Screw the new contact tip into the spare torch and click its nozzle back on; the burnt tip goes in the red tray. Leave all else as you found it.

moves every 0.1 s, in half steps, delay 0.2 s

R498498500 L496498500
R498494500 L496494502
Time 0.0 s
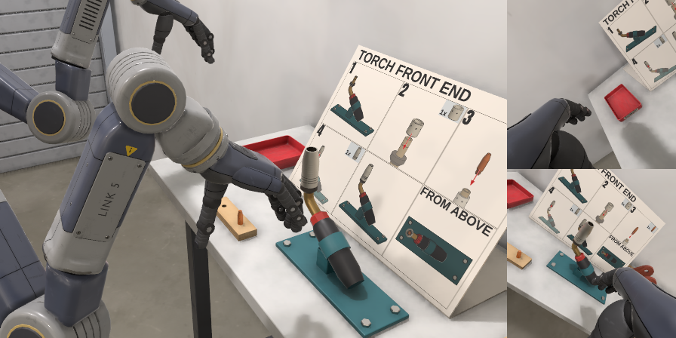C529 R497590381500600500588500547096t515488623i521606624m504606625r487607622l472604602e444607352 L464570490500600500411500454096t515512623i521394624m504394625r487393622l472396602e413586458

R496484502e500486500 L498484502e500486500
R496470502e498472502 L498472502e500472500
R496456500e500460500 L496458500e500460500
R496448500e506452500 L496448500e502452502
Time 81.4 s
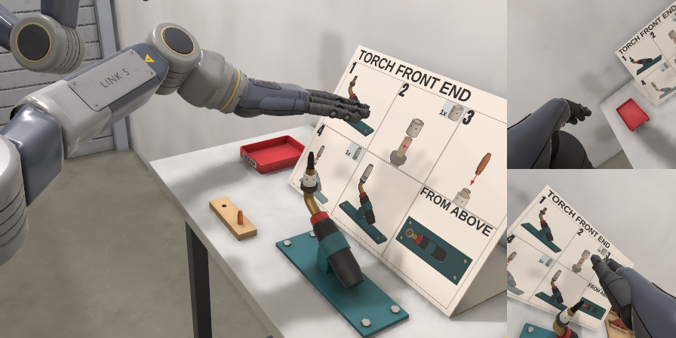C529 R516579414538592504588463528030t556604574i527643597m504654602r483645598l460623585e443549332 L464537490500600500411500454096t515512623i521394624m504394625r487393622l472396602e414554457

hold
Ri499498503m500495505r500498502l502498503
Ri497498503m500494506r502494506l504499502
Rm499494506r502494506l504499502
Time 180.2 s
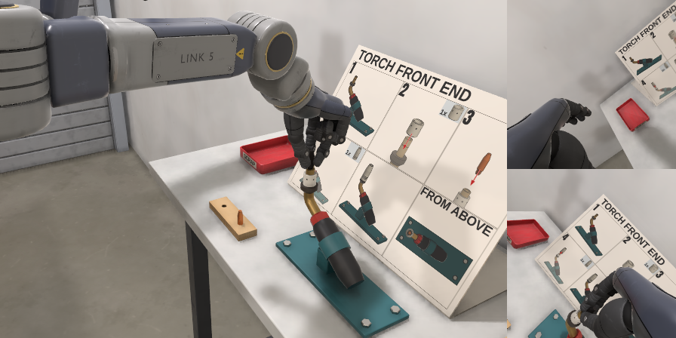C529 R521584417506600506565492575000t517539624i523552626m506554626r490542556l478542551e450524336 L464537490500600500411500454096t515512623i521394624m504394625r487393622l472396602e414553457

R502494498500464500500
R502494498500464500500
R502494498500464500500
R502496500502464500500
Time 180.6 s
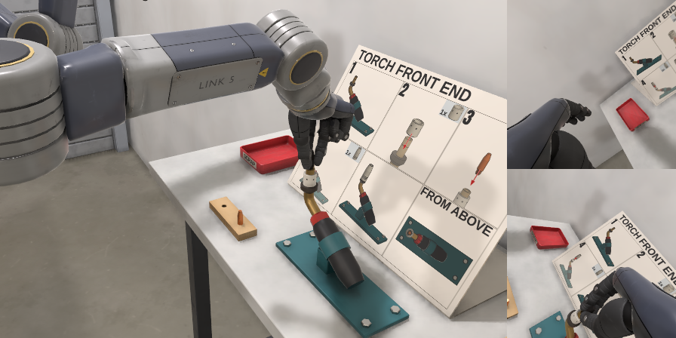C529 R521584417504600507542492590000t517539624i524553626m506553625r490542556l478542551e452533337 L464537490500600500411500454096t515512623i521394624m504394625r487393622l472396602e413553457

R502496500502464500500e520510528
R502496500500464500500
R500496502498464500500
R502496502500464500500
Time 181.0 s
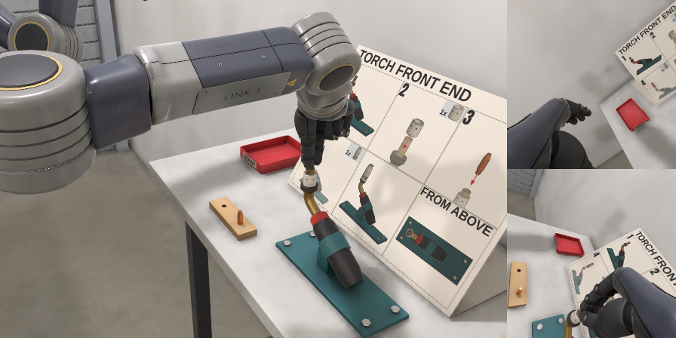C529 R521584417502600509516491598000t518540624i524553626m506553625r490542556l478542551e455537342 L464537490500600500411500454096t515512623i521394624m504394625r487393622l472396602e413553457

R502496502500464500500
R500496502500464500500
R500496502500464500500
R500496502500470502500
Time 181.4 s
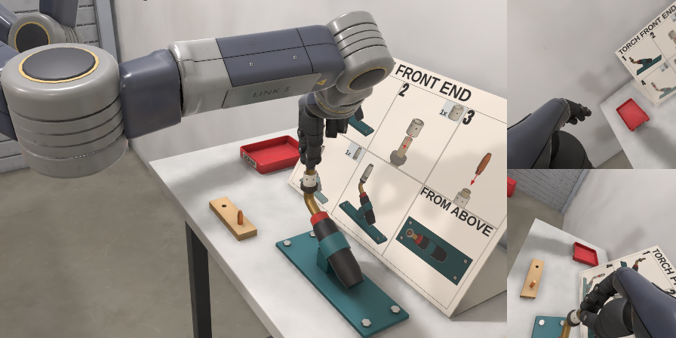C529 R521584417500600508489492599000t518540624i524554626m506552625r490542556l478542551e460538350 L464537490500600500411500454096t515512623i521394624m504394625r487393622l472396602e414553457

R498494502500480502500
R498494502500490500500
hold
hold
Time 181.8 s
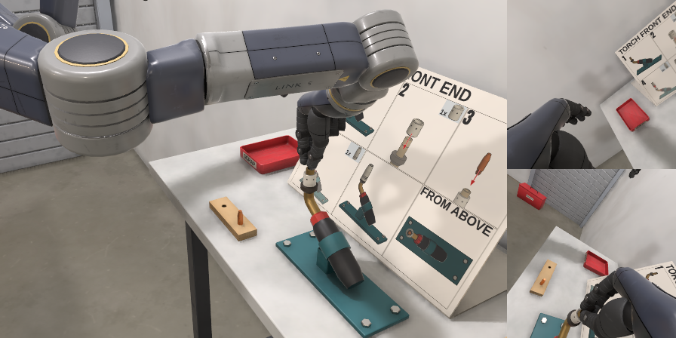C529 R522584417497600508470491595000t518540624i524554626m506552625r490542556l478542551e464537359 L464537490500600500411500454096t515512623i521394624m504394625r487393622l472396602e413553457

R498496502500500500500i498491496
Rt498507497i499496498m500499499r500499502l500499501
Rt497496499i500506500m500507500r500498506l501498505
Rt497489500i500512500m500513500r500497507l501497506
Rt497488500i500511499m500513500r500499507l501498507
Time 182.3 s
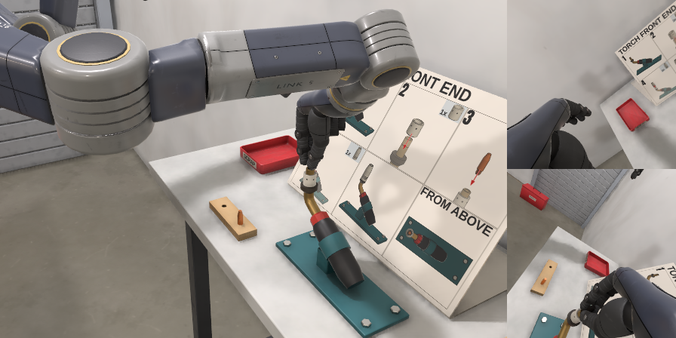C529 R522584417498600508469492595000t518540624i525554626m506552625r490542556l478542551e464537359 L464537490500600500411500454096t515512623i521394624m504394625r487393622l472396602e413553457

Rt499491501i499508499
Ri499502500m500503501r500501503
Ri499500500m500500501
hold
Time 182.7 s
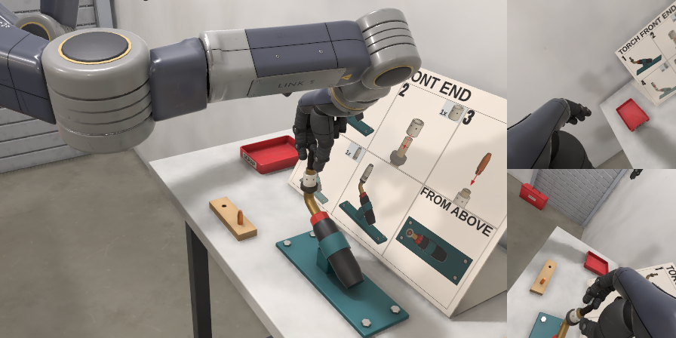C529 R522584417498600508470491595020t515530624i524565626m506565625r490540564l479539558e464537359 L464537490500600500411500454096t515512623i521394624m504394625r487393622l472396602e413553457

Ri500499500
hold
R496498502500508500500e500492494
R496496500500516500500e492496480
R494496498500526500500
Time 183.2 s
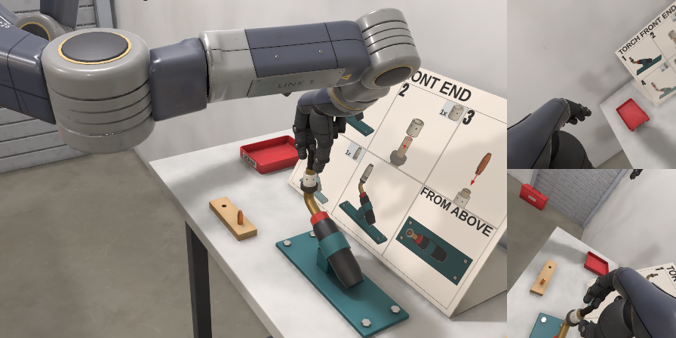C529 R522584417497600508469491595023t515528624i523566626m506566626r490541566l479539559e464537359 L464537490500600500411500454096t515512623i521394624m504394625r487393622l472396602e413553457

R494498500500532500500
R496498500500536500500
R496500502500536500500
R496498502500536498500e478496464
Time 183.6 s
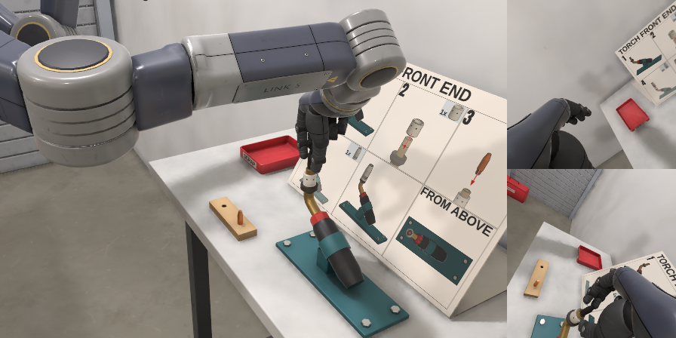C529 R522584417499600508487491599023t515528624i524565626m506566626r490541566l479539559e461537352 L464537490500600500411500454096t515512623i521394624m504394625r487393622l472396602e414553457

R496498502500536498500
R496496502502536500500
R494498502500536500500
R496498500500536500500e482482476
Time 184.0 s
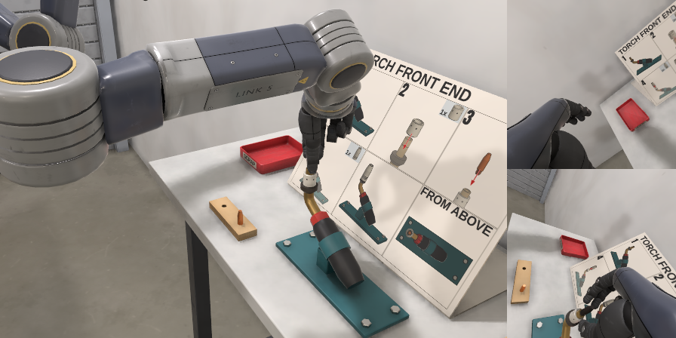C529 R522584417501600508515492599023t515528624i524565626m506566626r490541566l479539559e456537344 L464537490500600500411500454096t515512623i521394624m504394625r487393622l472396602e414553457

R496500500500536500500
R496500502500536498500
R494498502500536498500
R494496502500536500500e494460494 Le502500500
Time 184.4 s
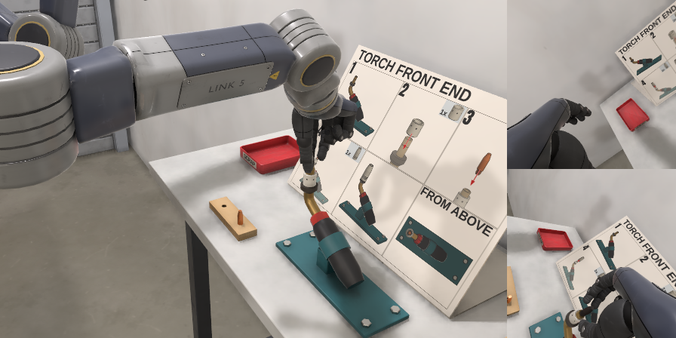C529 R522584417503600508541492591023t515528624i524565626m506566626r490541566l479539559e452533338 L464537490500600500411500454096t515512623i521394624m504394625r487393622l472396602e413553457

R496498502500536500500
R496498502500536500500
R496498504500538500500
R494500504500538500500
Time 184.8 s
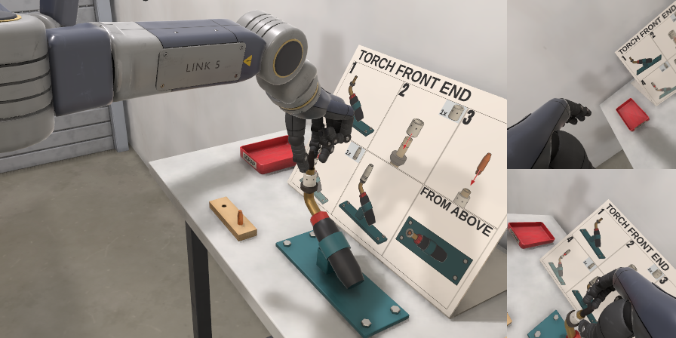C529 R521584417505600507562491578023t515528624i524565626m506566626r490541566l479539559e451525336 L464537490500600500411500454096t515512623i521394624m504394625r487393622l472396602e413553457

R494500502500536500500
R496498502500536500500e508488512
R496498502500536500500
R498498502500538500500
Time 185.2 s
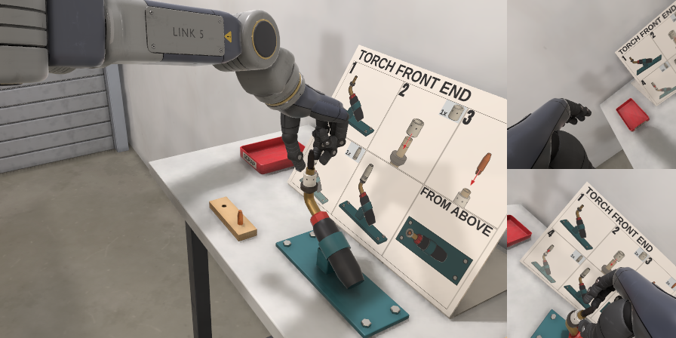C529 R521584417507600505581491558023t515528624i524565626m506566626r490541566l479539559e451515339 L464537490500600500411500454096t515512623i521394624m504394625r487393622l472396602e414553457

R498498502500538500500e516508518
R498498504500536500500e518526516
R498498504500536500500
R498498502500536498500
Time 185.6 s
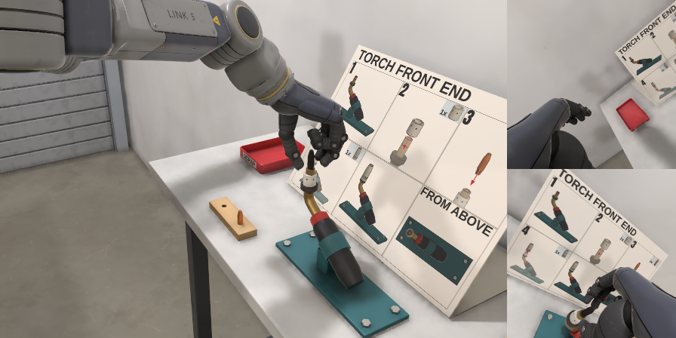C529 R521584417508600503594492534023t515528624i524565626m506566626r490541566l479539559e454515342 L464537490500600500411500454096t515512623i521394624m504394625r487393622l472396602e413553457

R498498502500536498500
R496498502500536500500
R496498502500536500500e522494540
R498498502500536500500
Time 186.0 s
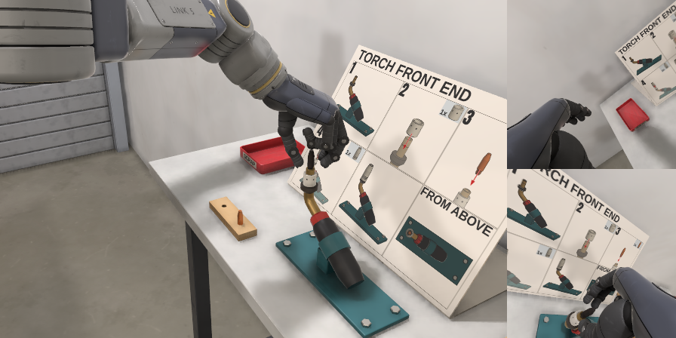C529 R521584418509600501600491504023t515528624i524565626m506566626r490541566l479539559e457518346 L464537490500600500411500454096t515512623i521394624m504394625r487393622l472396602e413553457

R498498502498536500500
R496498502498536500500
R498498502500536500500
R498498502500536500500
